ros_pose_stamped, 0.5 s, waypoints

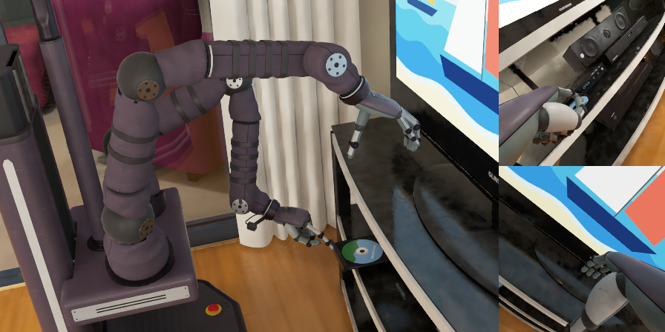R 628 -253 861, 0 0 -100, 100 0 0, 114, tips 15 -24 137, 21 109 141, 4 109 141, -13 110 136, -28 111 118. L 526 77 387, 32 -15 -93, -83 43 -35, 0, tips 34 -88 105, 30 -118 140, 5 -31 67, -9 -29 61, -22 -31 56. Camera 179 -1461 1534, 12 87 -47, 97 -19 -12
right_pose: {position: {x: 0.6279, y: -0.2527, z: 0.8611}, orientation: {x: -0.707, y: -0.707, z: 0.001, w: 0.001}}
right_gripper: {position: 0.1142}
right_thumb: {thumb_x: 0.0150, thumb_y: -0.0244, thumb_z: 0.1374}
right_index: {index_x: 0.0211, index_y: 0.1092, index_z: 0.1406}
right_middle: {middle_x: 0.0039, middle_y: 0.1095, middle_z: 0.1405}
right_ring: {ring_x: -0.0126, ring_y: 0.1100, ring_z: 0.1359}
right_little: {little_x: -0.0281, little_y: 0.1111, little_z: 0.1182}
left_pose: {position: {x: 0.5265, y: 0.0774, z: 0.3872}, orientation: {x: -0.513, y: 0.839, z: -0.152, w: 0.098}}
left_gripper: {position: 0.0000}
left_thumb: {thumb_x: 0.0344, thumb_y: -0.0882, thumb_z: 0.1050}
left_index: {index_x: 0.0296, index_y: -0.1177, index_z: 0.1403}
left_middle: {middle_x: 0.0054, middle_y: -0.0312, middle_z: 0.0673}
left_ring: {ring_x: -0.0086, ring_y: -0.0292, ring_z: 0.0611}
left_little: {little_x: -0.0215, little_y: -0.0307, little_z: 0.0563}

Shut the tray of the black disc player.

right_pose: {position: {x: 0.6279, y: -0.2526, z: 0.8611}, orientation: {x: -0.707, y: -0.707, z: 0.000, w: 0.000}}
left_pose: {position: {x: 0.5428, y: 0.0721, z: 0.3385}, orientation: {x: -0.558, y: 0.794, z: -0.196, w: 0.140}}
left_thumb: {thumb_x: 0.0349, thumb_y: -0.0882, thumb_z: 0.1055}
left_middle: {middle_x: 0.0054, middle_y: -0.0312, middle_z: 0.0672}
left_ring: {ring_x: -0.0085, ring_y: -0.0291, ring_z: 0.0618}
left_little: {little_x: -0.0216, little_y: -0.0307, little_z: 0.0562}
